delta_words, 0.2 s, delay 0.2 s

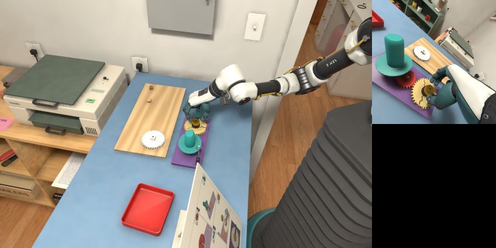R 54 712 736, -4 100 -1, -99 -4 12, 32, tips 15 23 124, 24 70 125, 7 70 125, -10 41 65, -22 40 58. Base. Camera 783, 1 71 70, 100 -2 0

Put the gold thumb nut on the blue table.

R down 8 near 1 tipaway 1 cw 46 tipright 1 close 1t500500500i500500500m500500500r500499501l501500501 B500500500
